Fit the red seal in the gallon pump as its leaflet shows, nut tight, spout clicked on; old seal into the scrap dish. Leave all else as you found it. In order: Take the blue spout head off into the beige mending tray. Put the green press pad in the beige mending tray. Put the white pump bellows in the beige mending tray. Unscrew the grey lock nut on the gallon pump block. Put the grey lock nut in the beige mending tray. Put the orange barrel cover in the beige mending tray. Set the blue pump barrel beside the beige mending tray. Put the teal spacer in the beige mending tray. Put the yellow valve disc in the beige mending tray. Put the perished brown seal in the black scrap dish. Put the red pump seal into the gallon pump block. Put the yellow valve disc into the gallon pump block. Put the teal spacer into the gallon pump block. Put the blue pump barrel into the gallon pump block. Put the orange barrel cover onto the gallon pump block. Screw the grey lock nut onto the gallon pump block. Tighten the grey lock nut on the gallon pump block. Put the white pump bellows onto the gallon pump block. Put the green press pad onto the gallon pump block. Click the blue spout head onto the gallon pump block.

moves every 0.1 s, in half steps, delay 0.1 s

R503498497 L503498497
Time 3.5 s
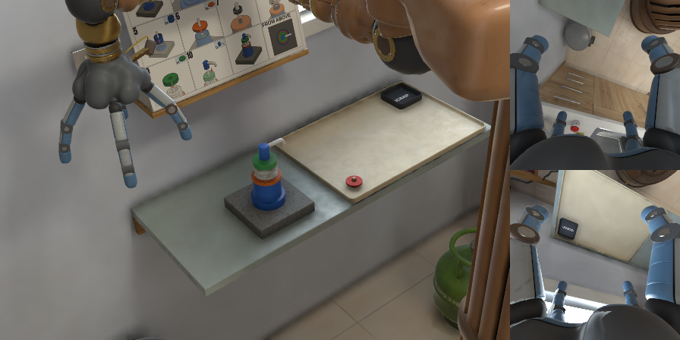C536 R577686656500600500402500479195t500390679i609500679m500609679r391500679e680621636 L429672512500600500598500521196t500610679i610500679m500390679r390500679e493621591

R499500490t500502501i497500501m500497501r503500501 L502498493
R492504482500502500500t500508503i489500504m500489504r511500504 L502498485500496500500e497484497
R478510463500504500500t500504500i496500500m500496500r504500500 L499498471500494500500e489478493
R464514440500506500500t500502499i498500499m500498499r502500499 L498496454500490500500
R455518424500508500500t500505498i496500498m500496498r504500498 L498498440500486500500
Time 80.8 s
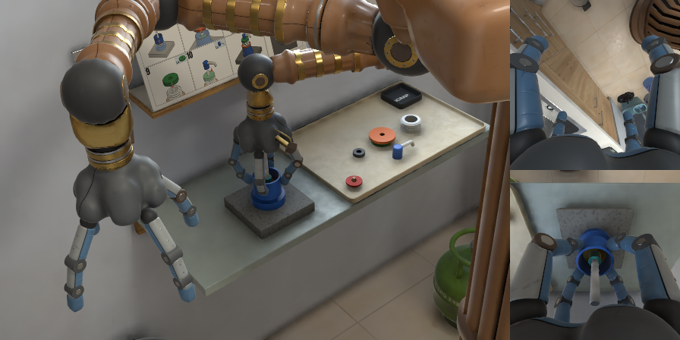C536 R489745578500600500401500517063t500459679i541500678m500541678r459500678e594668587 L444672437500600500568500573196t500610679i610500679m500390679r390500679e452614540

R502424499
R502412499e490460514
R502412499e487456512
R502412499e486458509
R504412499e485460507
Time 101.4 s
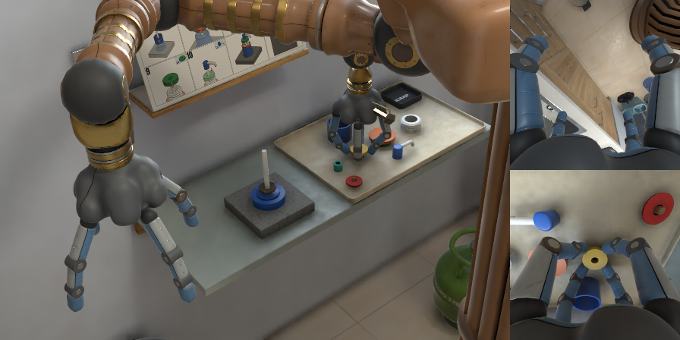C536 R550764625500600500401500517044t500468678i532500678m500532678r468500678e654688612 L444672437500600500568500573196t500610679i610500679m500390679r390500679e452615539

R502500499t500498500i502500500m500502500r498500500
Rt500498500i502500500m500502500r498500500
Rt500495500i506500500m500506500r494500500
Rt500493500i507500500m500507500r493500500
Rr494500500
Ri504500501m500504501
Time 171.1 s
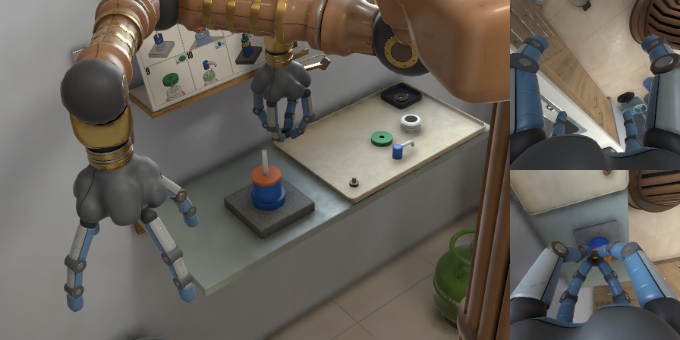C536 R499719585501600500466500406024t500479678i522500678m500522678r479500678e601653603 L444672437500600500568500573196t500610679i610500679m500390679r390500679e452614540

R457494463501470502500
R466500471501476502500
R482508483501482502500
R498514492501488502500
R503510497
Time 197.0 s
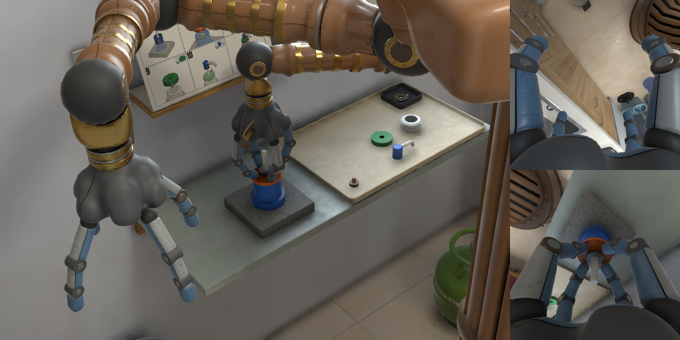C536 R489740578500600500440500580043t500469679i531500678m500531679r469500679e594672584 L444672437500600500568500573196t500610679i610500679m500390679r390500679e452614540

R504498499500406500500e492478507
R502498499500408500500e492476509
R502496499500408500500e492478507
R504498499500406500500e490482503
R502498499498406501500e492482502
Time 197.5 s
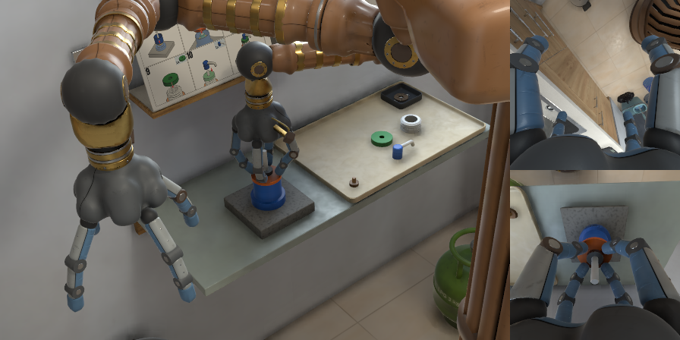C536 R489740578500600500401500511043t500469679i531500678m500531679r469500679e594668587 L444672437500600500568500573196t500610679i610500679m500390679r390500679e452615540

R501498497498406501500e490482501
R504498499500406500500e490482501
R504496499500408500500e490482501
R504496499500408500500e490484501
R504496499500406500500e492484500
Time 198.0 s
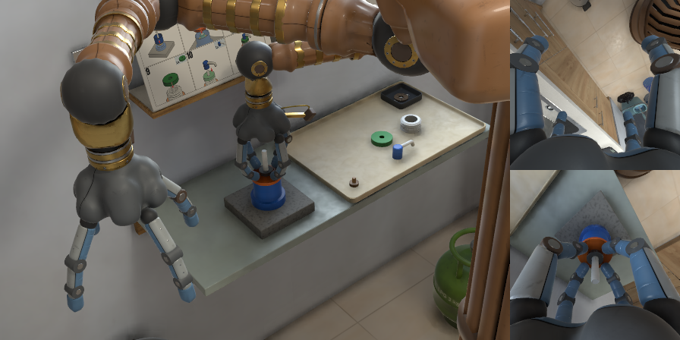C536 R489740578500600500431500428043t500469679i531500678m500531679r469500679e594663590 L444672437500600500568500573196t500610679i610500679m500390679r390500679e452614540

R503498497500406500500e491484499
R502498499500406500500e491484499
R501498497500406500500e491486499
R503498497500408500500e493486498
R503496497500408500500e493486498
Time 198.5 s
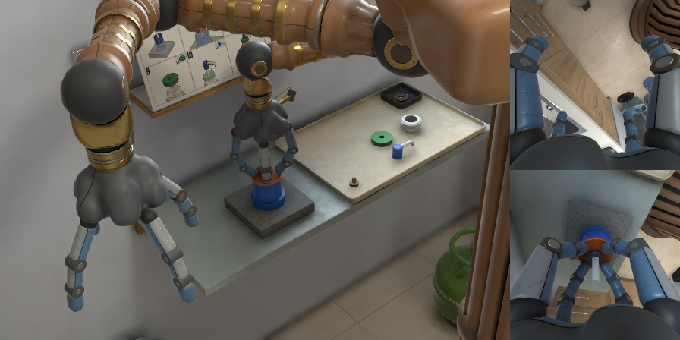C536 R489740578500600500515500401043t500469679i531500678m500531679r469500679e593660592 L444672437500600500568500573196t500610679i610500679m500390679r390500679e452615540

R504496499500406500500e493486498
R504498499500426500500t500505500i495500500m500495500r506500500e494490495
R502498499500462500500t500511500i490500500m500489500r511500499
R501498497500486500500t500503499i496500499m500496499r505500498
Rt500508496i487500494m500487494r513500494
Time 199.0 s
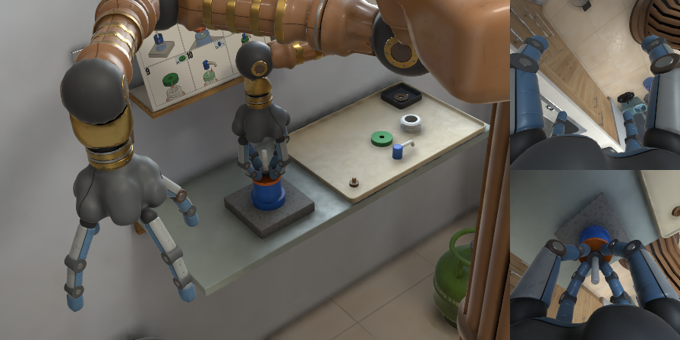C536 R489740578501600500571500429029t500476679i524500679m500524679r476500679e592657592 L444672437500600500568500573196t500610679i610500679m500390679r390500679e452614540

Rt500504500i497500500m501500500r500499500
Rt500504499i494500498m500494498r505500498
Rt500509495i485500492m500484492r515500492
R504500499499522503500t500515490i476500485m500474485r525500485
R504498499501562502500
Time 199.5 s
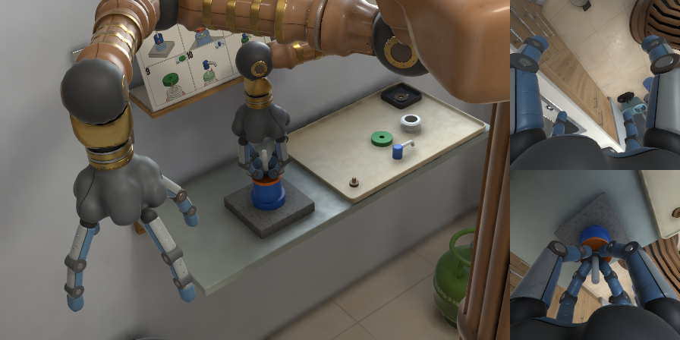C536 R489740578500600500566500425024t500479677i522500677m500522678r478500677e593657592 L444672437500600500568500573196t500610679i610500679m500390679r390500679e452614540

R504496499500586500500t500514492r523500487
R502496499500594500500m500477486
R502496499500594500500i478501487
R504496499500594500500r522500487
R501498497500594500500
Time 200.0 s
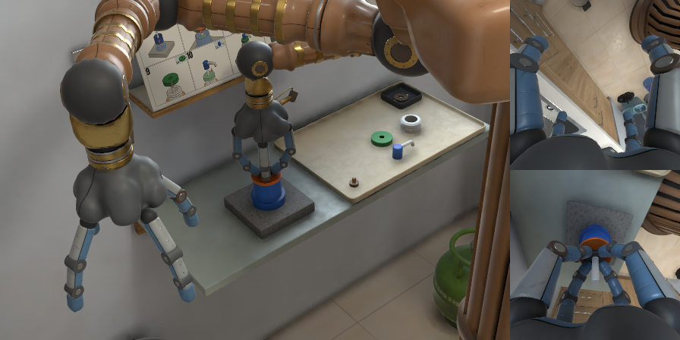C536 R489740578500600500484500401024t500479677i522500677m500522677r479500677e594662591 L444672437500600500568500573196t500610679i610500679m500390679r390500679e452614540

R501498497500594500500
R504496499502594499500e493508485
R502496499502594499500e492506488
R502496499500594500500e494508487
R502496499500586500500e495510485
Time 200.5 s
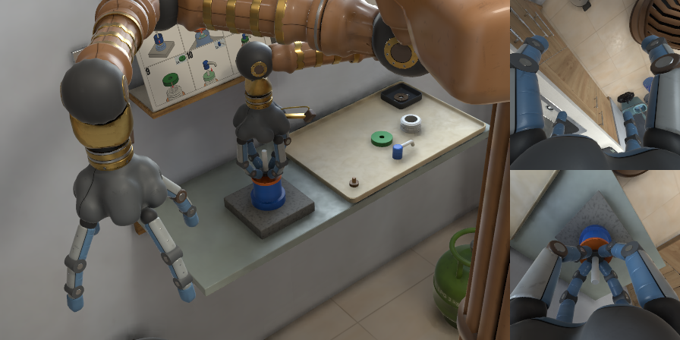C536 R489740578501600500412500453024t500479677i522500677m500522677r479500677e594666588 L444672437500600500568500573196t500610679i610500679m500390679r390500679e452615540

R501496497500570500500e493506485
R501496497501558502500e495504489
R501496497501554502500
R501496497500554500500
R501496497500554500500
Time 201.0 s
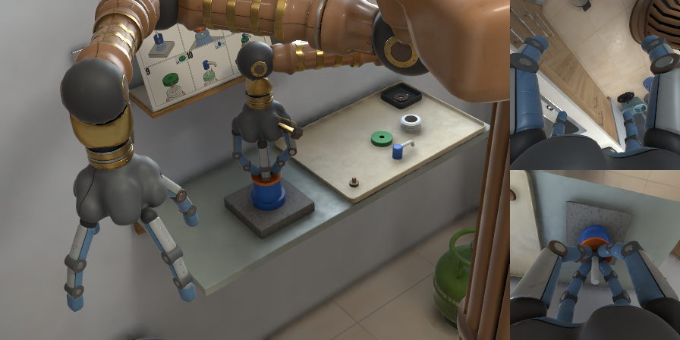C536 R489740578500600500400500506024t500478677i522499677m500522677r479500677e594669587 L444672437500600500569500573196t500610679i610500679m500390679r390500679e452614540

R501496497500554500500
R501496497500554500500i477503487m498478487
R501498497501554502500
R501496497501556502500e496502493
R501496497500556500500
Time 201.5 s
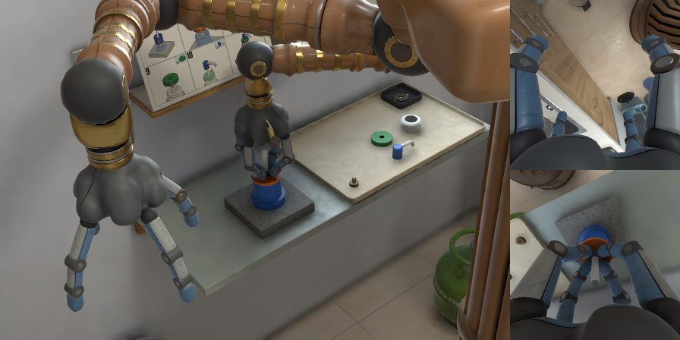C536 R490740578500600499420501560024t500478677i522498677m501522677r479501677e594672584 L444672437500600500568500573196t500610679i610500679m500390679r390500679e452614540

R501498497500554500500
R501496497502554499500i477505486m495478487r521497487
R501496497503556501500
R501498497501548502500
R501498497500532500500i477508486m493477486r521495487
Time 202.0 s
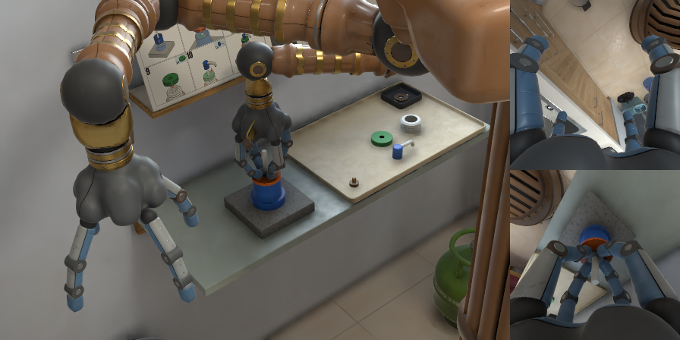C536 R490740578500600500458500591024t500478677i522497677m503522677r479503677e594675582 L444672437500600500568500573196t500610679i610500679m500390679r390500679e452614540

R499496498500524500500m492477486r521493487
R499496498501522502500
R499498498501520502500i477510486m490477486r521492487
R504498499500494500500
Ri477511486m489477486r521490487
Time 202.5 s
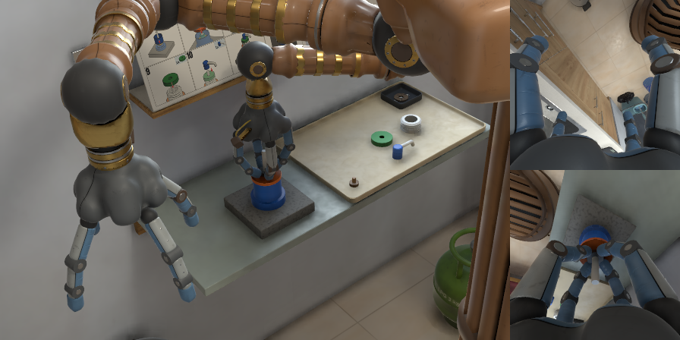C536 R490740578500600499468501595024t500478677i522497677m503522677r479503677e594675581 L444672437500600500568500573196t500610679i610500679m500390679r390500679e452614540

hold
hold
R504498499500504500500t501515491i477511486r522491487
R504498499500502500500t500510495i485504492m496485492r515496493
R504496499500498500500t500502499i496502499m498496499r504498499
R504496499500496500500t500499500i501500500m500501500r499500500
